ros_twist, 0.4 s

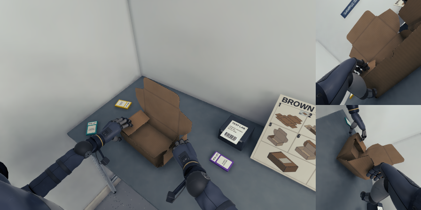R 507 -122 956, 57 1 -82, 43 85 31, 49, tips 15 15 124, 21 78 126, 4 79 125, -13 79 122, -27 82 110. L 538 199 907, 65 -6 -76, -72 29 -63, 64, tips 15 -10 125, 21 -87 125, 4 -92 125, -13 -89 121, -28 -84 109. Base. Camera 112 -276 1655, 61 39 -69, 47 -88 -9

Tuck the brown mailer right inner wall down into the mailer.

right_twist: {linear: {x: 0.053, y: 0.152, z: 0.002}, angular: {x: -0.05, y: 0.00, z: 0.32}}
right_gripper: {position: 0.049}
right_thumb: {thumb_x: 0.000, thumb_y: 0.000, thumb_z: 0.000}
right_index: {index_x: 0.000, index_y: 0.000, index_z: 0.000}
right_middle: {middle_x: 0.002, middle_y: 0.000, middle_z: 0.002}
right_ring: {ring_x: 0.000, ring_y: 0.000, ring_z: 0.000}
right_little: {little_x: 0.000, little_y: 0.000, little_z: 0.000}
left_twist: {linear: {x: 0.000, y: 0.000, z: 0.000}, angular: {x: 0.00, y: 0.00, z: 0.00}}
left_gripper: {position: 0.049}
left_thumb: {thumb_x: 0.000, thumb_y: 0.000, thumb_z: 0.000}
left_index: {index_x: 0.000, index_y: 0.000, index_z: 0.000}
left_middle: {middle_x: 0.000, middle_y: 0.000, middle_z: 0.000}
left_ring: {ring_x: 0.000, ring_y: 0.000, ring_z: 0.000}
left_little: {little_x: 0.000, little_y: 0.000, little_z: 0.000}
cmd_vel: {linear: {x: 0.000, y: 0.000}, angular: {z: 0.000}}
